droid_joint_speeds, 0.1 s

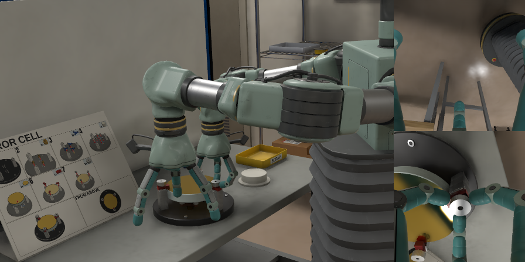R joints 77 34 -81 113 -139 117 139, 444 -132 89, 0 0 -100, 17 98 0, 27, tips 0 -21 132, 19 11 133, -19 11 132. L joints 104 46 -97 90 -118 113 -83, 535 285 213, 0 0 -100, 0 -100 0, 142, tips 0 82 147, 71 -41 147, -71 -41 147. Torso joints 429. Base. Camera 491 1294 647, 0 -96 -27, -100 2 -6

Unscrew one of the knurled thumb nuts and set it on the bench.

[0.00, 0.00, 0.00, 0.00, 0.00, 0.00, 0.00, 0.86, 0.000, 0.000, 0.000, -0.034, -0.008, 0.001, 0.024, -0.012, 0.001, 0.00, 0.00, 0.00, 0.00, 0.00, 0.00, 0.00, 0.00, 0.000, 0.000, 0.000, 0.000, 0.000, 0.000, 0.000, 0.000, 0.000, 0.000, 0.000, 0.000, 0.00]
